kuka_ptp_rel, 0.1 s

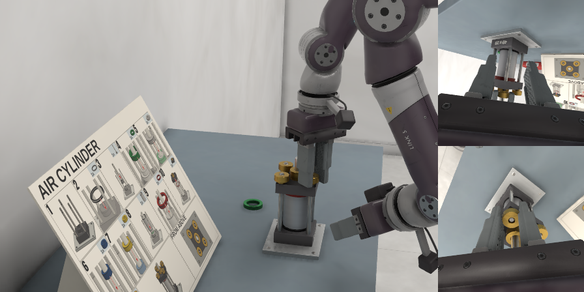R joints -28 44 30 77 0 29 63, 448 16 143, 0 0 -100, 58 82 0, 24. L joints -3 49 63 97 -27 -80 -15, 367 73 88, 66 -48 -57, 59 81 0, 42. Torso joints 885. Base. Camera 173 1162 633, 34 -87 -35, -93 -37 1

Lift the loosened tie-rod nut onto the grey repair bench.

R: PTP_REL {A1 -0.03, A2 0.02, A3 -0.01, A4 -0.05, A5 -0.10, A6 0.13, A7 -12.71}
R: GRIP(0.0)
